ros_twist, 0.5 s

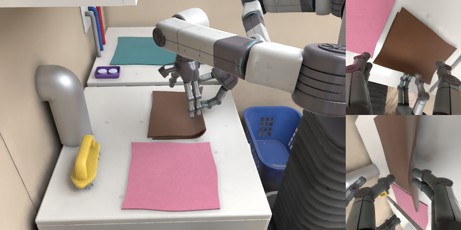R 550 -104 68, 72 9 -69, -70 12 -71, 34, tips 0 -26 146, 12 25 147, -12 25 147. L 609 -31 121, 5 -11 -99, 41 -90 12, 126, tips 0 76 145, 12 -74 147, -12 -73 147. Camera 663 720 631, -2 -79 -61, -100 3 0

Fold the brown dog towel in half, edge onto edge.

right_twist: {linear: {x: 0.002, y: -0.001, z: 0.002}, angular: {x: -0.03, y: -0.01, z: -0.02}}
right_gripper: {position: 0.035}
right_thumb: {thumb_x: 0.000, thumb_y: 0.000, thumb_z: 0.000}
right_index: {index_x: 0.000, index_y: 0.000, index_z: 0.000}
right_middle: {middle_x: 0.000, middle_y: 0.000, middle_z: 0.000}
left_twist: {linear: {x: 0.033, y: -0.106, z: -0.034}, angular: {x: 0.20, y: 0.06, z: -0.67}}
left_gripper: {position: 0.126}
left_thumb: {thumb_x: 0.000, thumb_y: 0.000, thumb_z: 0.000}
left_index: {index_x: 0.000, index_y: 0.000, index_z: 0.000}
left_middle: {middle_x: 0.000, middle_y: 0.000, middle_z: 0.000}
